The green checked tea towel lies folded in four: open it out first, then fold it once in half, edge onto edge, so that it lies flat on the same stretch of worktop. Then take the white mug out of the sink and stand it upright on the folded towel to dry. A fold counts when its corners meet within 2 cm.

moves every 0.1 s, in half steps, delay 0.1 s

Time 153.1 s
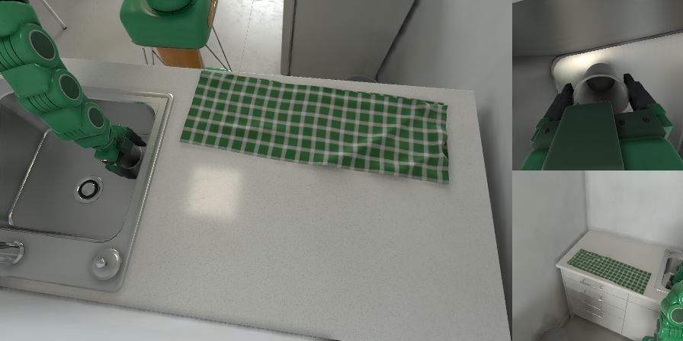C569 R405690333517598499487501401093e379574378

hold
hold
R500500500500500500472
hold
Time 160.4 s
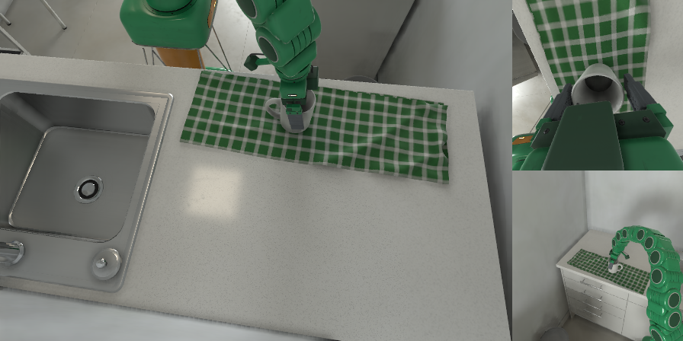C569 R520644346517598499486501401094e467542389

R494430501
R487424504
R471420517
R451424534
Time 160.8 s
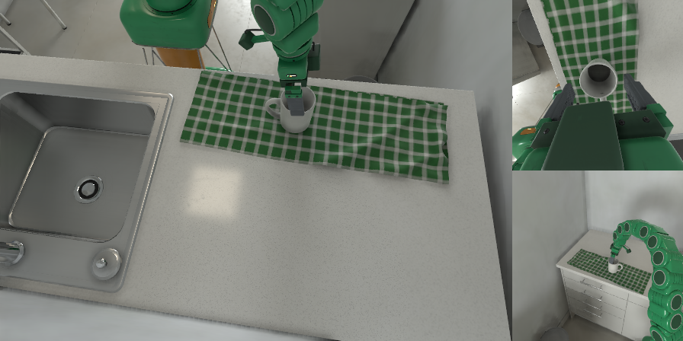C569 R519629347518598499486501401094e464534393

R436438552
R430452563
R427458568e428454564
R427462570
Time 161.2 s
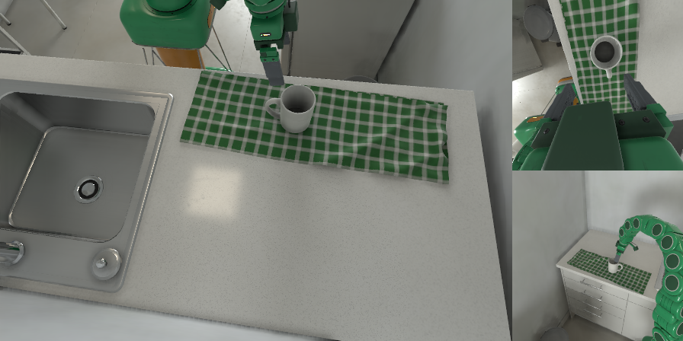C569 R506615357518598498486500401094e450523404

R427462570
R432462565
R444470553
R458478539
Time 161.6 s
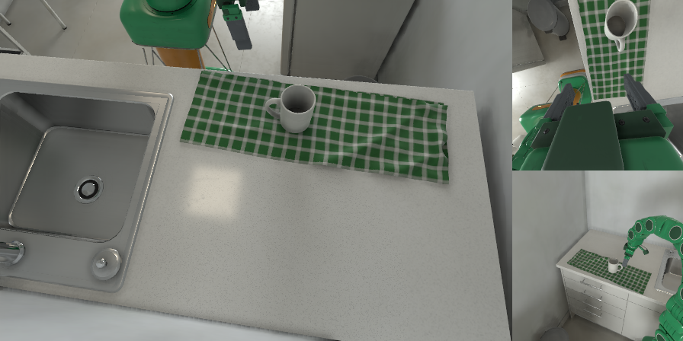C569 R491607372518598498486500401094e434515419

R478488520
hold
hold
hold
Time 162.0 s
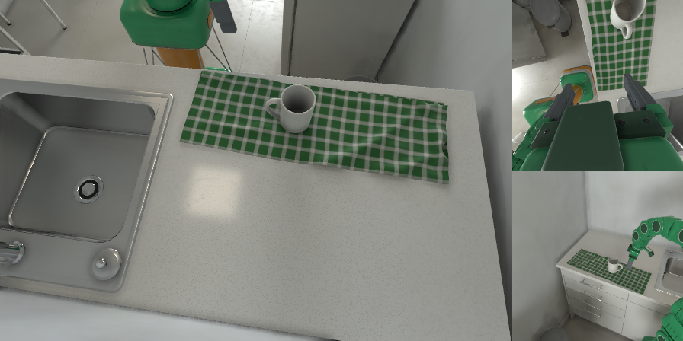C569 R485604377518598498487501401094e428513424

hold
hold
hold
hold
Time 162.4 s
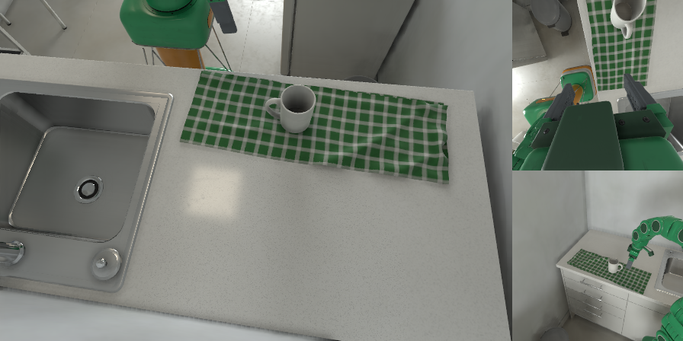C569 R485604377517598499487501401094e428513423

hold
hold
hold
hold
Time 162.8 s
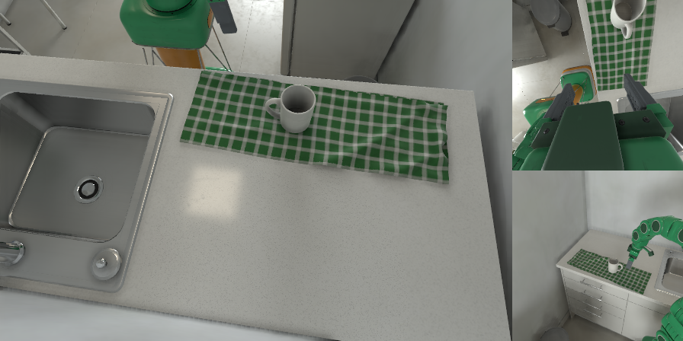C569 R485604377517598499487501401094e428513423

done
